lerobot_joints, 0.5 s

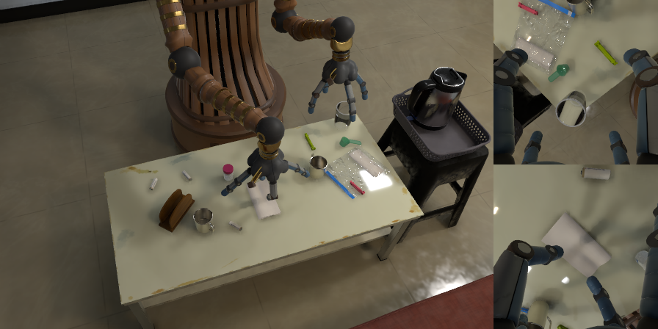R joints 3 34 -31 66 17 -96 -152, 744 -62 80, 0 0 -100, -100 4 0, 63, tips 0 -41 179, 146 0 158, 0 41 179, -146 0 157. L joints 6 -5 2 127 0 -108 83, 520 300 165, 24 3 -97, 0 -100 -3, 195, tips 0 110 179, 110 0 179, 0 -110 179, -110 0 179. Torso joints 140. Camera 1488 -378 1240, -58 19 -79, 30 95 1
{"right_j1.pos": 2.5, "right_j2.pos": 34.5, "right_j3.pos": -31.1, "right_j4.pos": 66.4, "right_j5.pos": 17.1, "right_j6.pos": -96.4, "right_j7.pos": -152.0, "right_grip.pos": 32, "right_thumb_x.pos": 0.0, "right_thumb_y.pos": -41.2, "right_thumb_z.pos": 178.9, "right_index_x.pos": 145.9, "right_index_y.pos": -0.1, "right_index_z.pos": 157.7, "right_middle_x.pos": 0.1, "right_middle_y.pos": 41.5, "right_middle_z.pos": 178.8, "right_ring_x.pos": -145.7, "right_ring_y.pos": -0.1, "right_ring_z.pos": 157.1, "left_j1.pos": 5.7, "left_j2.pos": -5.3, "left_j3.pos": 2.0, "left_j4.pos": 127.3, "left_j5.pos": 0.3, "left_j6.pos": -107.7, "left_j7.pos": 82.6, "left_grip.pos": 100, "left_thumb_x.pos": 0.0, "left_thumb_y.pos": 109.8, "left_thumb_z.pos": 178.8, "left_index_x.pos": 109.8, "left_index_y.pos": 0.0, "left_index_z.pos": 178.8, "left_middle_x.pos": 0.0, "left_middle_y.pos": -109.9, "left_middle_z.pos": 178.8, "left_ring_x.pos": -109.8, "left_ring_y.pos": 0.0, "left_ring_z.pos": 178.8, "t1.pos": 140.1}

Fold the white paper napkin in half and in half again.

{"right_j1.pos": 2.7, "right_j2.pos": 34.0, "right_j3.pos": -31.6, "right_j4.pos": 61.0, "right_j5.pos": 17.0, "right_j6.pos": -90.7, "right_j7.pos": -154.3, "right_grip.pos": 32, "right_thumb_x.pos": 0.0, "right_thumb_y.pos": -41.0, "right_thumb_z.pos": 178.9, "right_index_x.pos": 146.2, "right_index_y.pos": -0.1, "right_index_z.pos": 157.5, "right_middle_x.pos": 0.1, "right_middle_y.pos": 40.9, "right_middle_z.pos": 178.7, "right_ring_x.pos": -145.8, "right_ring_y.pos": -0.1, "right_ring_z.pos": 157.1, "left_j1.pos": 5.7, "left_j2.pos": -5.3, "left_j3.pos": 2.0, "left_j4.pos": 127.3, "left_j5.pos": 0.3, "left_j6.pos": -107.7, "left_j7.pos": 82.6, "left_grip.pos": 100, "left_thumb_x.pos": 0.0, "left_thumb_y.pos": 109.8, "left_thumb_z.pos": 178.8, "left_index_x.pos": 109.9, "left_index_y.pos": 0.0, "left_index_z.pos": 178.8, "left_middle_x.pos": 0.0, "left_middle_y.pos": -109.9, "left_middle_z.pos": 178.8, "left_ring_x.pos": -109.8, "left_ring_y.pos": 0.0, "left_ring_z.pos": 178.8, "t1.pos": 140.1}
